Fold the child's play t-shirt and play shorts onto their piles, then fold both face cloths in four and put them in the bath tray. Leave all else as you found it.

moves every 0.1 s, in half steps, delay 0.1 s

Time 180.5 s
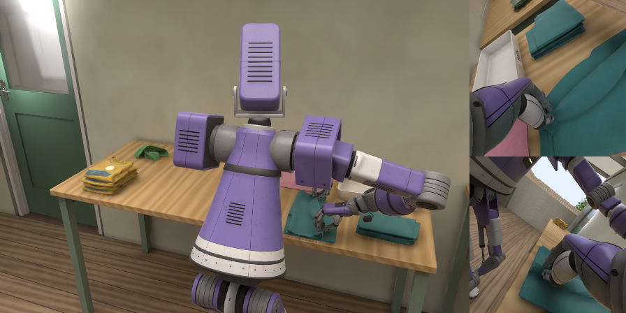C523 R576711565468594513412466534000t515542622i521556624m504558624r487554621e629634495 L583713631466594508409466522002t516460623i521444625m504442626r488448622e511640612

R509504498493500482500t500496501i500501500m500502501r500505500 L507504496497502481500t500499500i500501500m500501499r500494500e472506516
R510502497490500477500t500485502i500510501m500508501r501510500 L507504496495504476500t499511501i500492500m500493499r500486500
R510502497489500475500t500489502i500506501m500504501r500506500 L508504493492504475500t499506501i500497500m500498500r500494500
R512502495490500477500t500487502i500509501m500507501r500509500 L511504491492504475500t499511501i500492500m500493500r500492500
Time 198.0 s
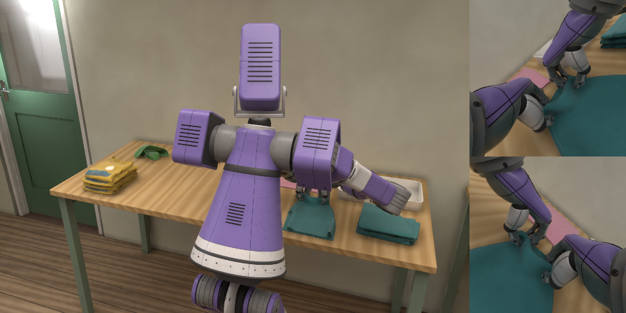C523 R589716625495600503502497600014t516537622i521565625m504567624r487563622e619659530 L569716633506600498429503430013t517461621i521433625m505432624r487435622e474652620

Rt500496502r500499500 Lt499505502
Rt500496501i500499500r500499500 Lt499504501i500502500r500502500
Lt499504501
Rr500499500
hold
R503506497500502500500t500498501r500501500 L494512500500498503500t500503501r500499500
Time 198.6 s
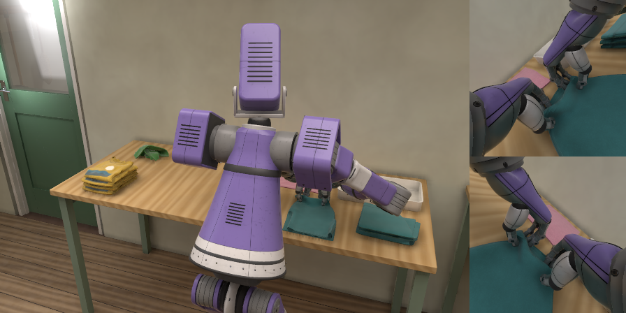C523 R589715625495600503502497600019t516532623i521566625m505567625r487561622e619659530 L569716633506600498429503430020t515467623i522433625m505432625r487437622e474652620

Rt499498501m499498500r500503500 L494512500501498502500m499502500
R503508497502500499500t500501500m500499500r500500499 Lt500500501i499501500m499500500r500500499
R503508497502500499500t500509498i499495499m500497499r500499500 L493512501500500500500t500492498i499505499m500502499
R505508496503502500500t501516495i499491498m500495499r500498500 L493512501502500499500t501485495i499510497m500504498r500501500
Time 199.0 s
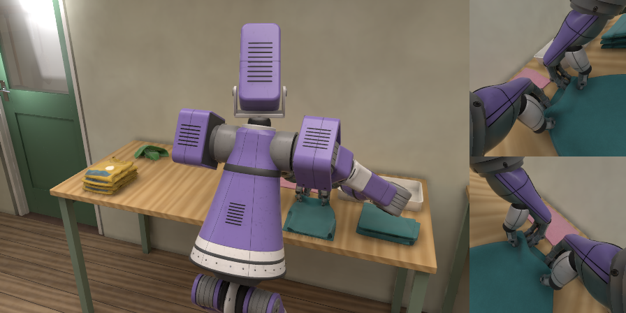C523 R589716625495600505502495600018t516532624i521565625m504566625r487563621e619660529 L569716633507600499429504430019t515467624i521433625m504433625r487437622e474653620

R503508497504502499500t501517494i499489497m500495498 L494512502503498497500t502484494i499512497m500506499
R503508497504500499500m500495499r500498500 L496510501503498497500m500505499
R505506496504500499500i500491497 L493510501504500499500r500501500
R503506495506500500500 L493510501506500498500m500504499
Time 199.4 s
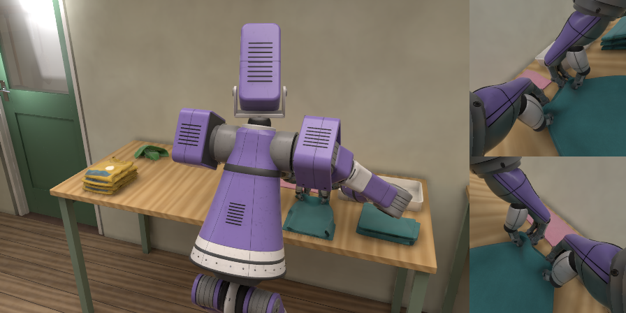C523 R589716625495599509502491600005t516543621i521562624m504563624r487561622e619660527 L569716633510599502429509430008t516458621i521435625m504436624r487438622e472654620

R503508495506500500500m500496499r500499500 L493510501505498496500r500501500
Rt501508497i500491498 Lt501491497i500510497r500501500
R503506497
R503506497499502498500t501509497m500495499r500499500 Lr500501500
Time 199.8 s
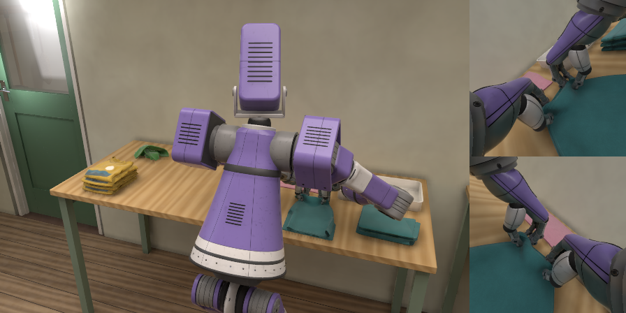C523 R589716625494599513501487599004t516543621i521561625m505563625r487559622e619661525 L569716633513599505429513430007t516458621i521436625m504436624r487438622e471656619

Ri499491497 Lm500504499r500501500
Rm500495499r500498500
Rt501510496i499490497 L496508501
hold
R503500497m500495498 L494502500
R502494496497500500500e507488502 L493496498498500504500t500491497
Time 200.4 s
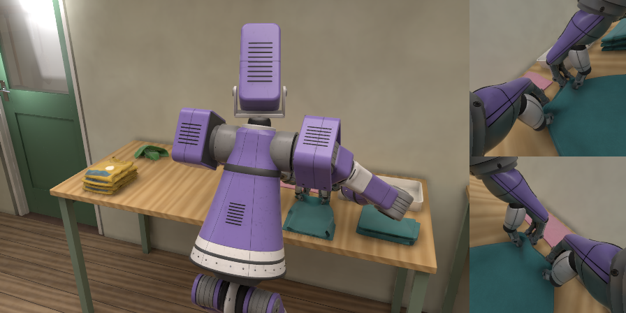C523 R589716625495599513502487599004t516543621i521561625m505562625r487557622e619661525 L569716633513599505430513430007t517458621i521436625m504436624r487439622e471656619

R502486496496500501500 L496488498r500501500
R502480496494500500500t501511496m500495498 L497480497498500504500t500491496i499511497e503482510
R500476494 L496476495497500505500t501490496m500504499r500502500e502480511
R500474494497500500500i499490497r500499500 L496474495e501482510
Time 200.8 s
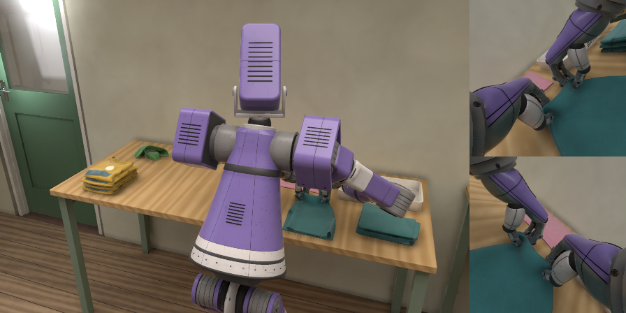C523 R589713624495599510502490599003t516543621i521560625m505561624r487557622e620658526 L568714632511599503429510430006t516458621i521436625m504437624r487439622e471653620

R500472494494502500500 L498474494497498503500
R499470496m500495499 L498472494497498503500
R499472496496500501500t502512495r500499500 L497472497497500503500
R499472493496500501500 L496474498497500503500
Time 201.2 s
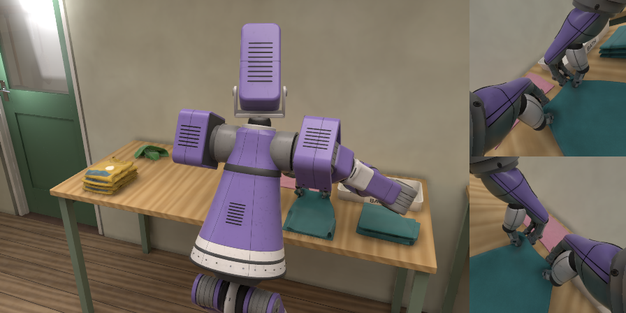C523 R588707623495600508502492600002t515543622i521560625m505561625r487556622e622656526 L567708631509600501430507429006t516458622i521437625m504438625r487441622e471650622

R500472494496500498500i500489496m500495498 L496476498498500504500
R499478496496500498500 L497478497498500504500
R500482497497500500500 L499482498497500503500
R500486497498500501500 L497486500
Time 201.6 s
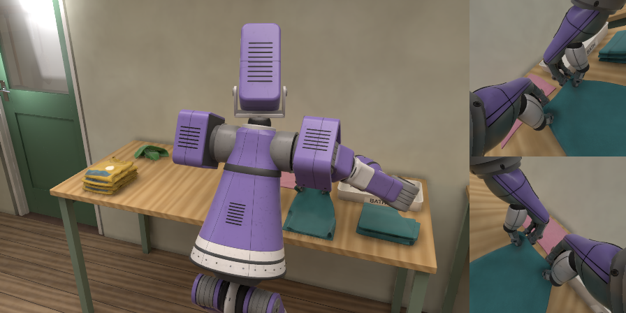C523 R588701621495600505502495600002t516543622i521560625m504560625r487556622e623654527 L567702630507600500429505430006t516458622i521437625m504438625r487441622e471647623

R500492497498500501500 L497492500498500501500
hold
hold
hold
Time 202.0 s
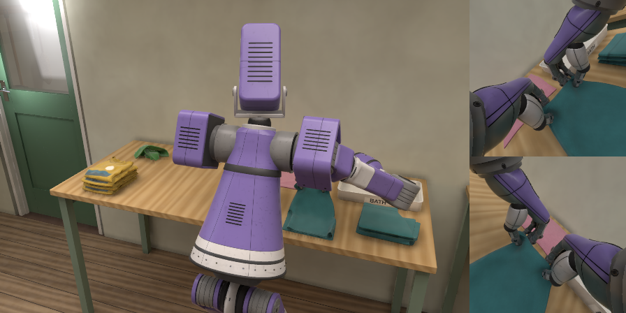C523 R587699621495600504502496600002t516542622i521559625m504560625r487556622e624653527 L567700630506600498429503430006t516458622i521437625m504438625r487441622e471646624

R502488499 L499488498
R499474496 L496476495
R499468496 L496470495e497480508
R500466494 L495464497
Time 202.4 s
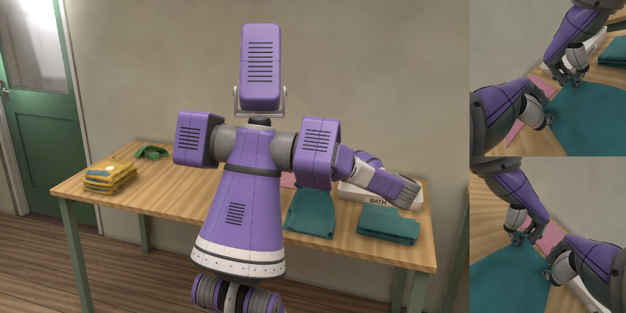C523 R587695620495600504502496600002t516542622i521559625m504560625r487556622e624652527 L566697629506600498429503430006t516458622i521437625m504438625r487441622e471645624

R502462496 L496460495
R500458494 L497456497
R499454493 L496454495
R496450493 L495452494
